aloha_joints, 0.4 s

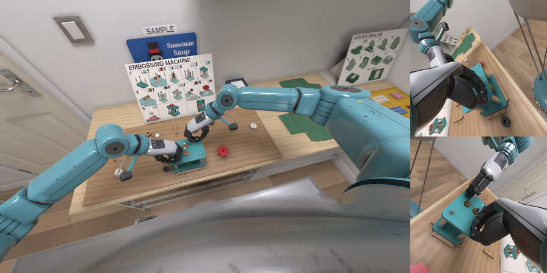R joints 67 38 -85 101 88 -48 -34, 412 -59 132, 0 4 -100, 3 100 4, 17, tips 15 31 123, 24 63 125, 6 63 124. L joints 39 38 -57 119 62 -64 -19, 344 55 132, 1 -4 -100, -14 99 -4, 17, tips 15 -30 124, 24 -63 126, 6 -63 125. Torso joints 382. Base. Camera 111 -17 624, 52 -13 -85, -24 -97 0
[0.675, 0.667, -1.001, 2.084, 1.087, -1.123, -0.339, 0.18, 0.015, -0.030, 0.124, 0.024, -0.063, 0.126, 0.006, -0.063, 0.125, 1.177, 0.666, -1.478, 1.759, 1.536, -0.845, -0.593, 0.18, 0.015, 0.031, 0.123, 0.024, 0.063, 0.125, 0.006, 0.063, 0.124, 0.382, 0.000, 0.000, 0.000]

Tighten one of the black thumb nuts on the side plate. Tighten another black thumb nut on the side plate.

[0.902, 0.511, -1.111, 1.728, 1.587, -1.414, -1.176, 0.03, 0.016, -0.039, 0.122, 0.023, -0.057, 0.124, 0.006, -0.060, 0.124, 0.808, 0.653, -1.172, 2.068, 0.612, -1.099, 0.499, 0.02, 0.017, 0.047, 0.118, 0.022, 0.055, 0.122, 0.006, 0.055, 0.121, 0.382, 0.000, 0.000, 0.000]
